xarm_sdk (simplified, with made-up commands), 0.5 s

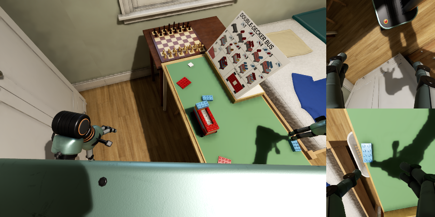R 336 -653 132, 0 0 -100, -11 99 1, 76, tips 0 -48 145, 12 46 146, -12 46 147. L 258 256 197, 0 0 -100, -93 36 0, 126, tips 0 75 145, 12 -74 147, -12 -74 147. Base. Camera 115 0 817, 46 1 -89, 2 -100 0
right.set_servo_cartesian([336.0, -652.7, 131.7, 179.7, -0.2, -173.9])
right.set_gripper_position(514)
right.move_thumb(0.0, -47.6, 145.3)
right.move_index(11.5, 45.8, 146.5)
right.move_middle(-11.5, 46.0, 146.6)
left.set_servo_cartesian([258.2, 256.1, 196.6, 179.8, 0.1, -111.2])
left.set_gripper_position(850)
left.move_thumb(0.0, 75.1, 145.5)
left.move_index(11.5, -74.0, 146.6)
left.move_middle(-11.5, -74.0, 146.6)
base.move(0.0, 0.0, 0.0)

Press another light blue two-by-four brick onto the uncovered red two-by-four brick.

right.set_servo_cartesian([319.9, -698.3, 114.3, 180.1, 0.1, -175.1])
right.set_gripper_position(519)
right.move_thumb(0.0, -47.5, 145.3)
right.move_index(11.5, 46.1, 146.5)
right.move_middle(-11.5, 46.3, 146.6)
left.set_servo_cartesian([258.2, 256.1, 196.6, 179.7, 0.1, -111.2])
base.move(0.0, -0.1, 0.0)
